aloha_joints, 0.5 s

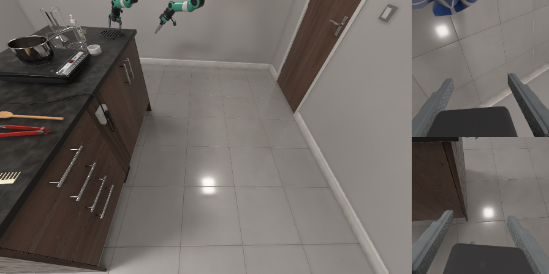R joints -64 -28 109 20 -45 -31, 62 59 892, 5 64 -77, 100 -8 0, 80. L joints 56 -3 81 -8 -50 120, 177 509 832, 17 44 -88, 8 88 46, 80. Torso joints 435. Base. Camera -1621 -445 1453, 65 0 -76, 6 -100 6
[0.980, -0.044, 1.406, -0.134, -0.881, 2.100, 1.00, -1.114, -0.489, 1.902, 0.348, -0.783, -0.548, 1.00, 0.435, 0.000, 0.000, 0.000]

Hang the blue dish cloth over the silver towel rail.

[0.967, -0.061, 1.429, -0.141, -0.861, 2.117, 1.00, -1.114, -0.489, 1.902, 0.349, -0.783, -0.549, 1.00, 0.435, 0.000, 0.000, 0.000]
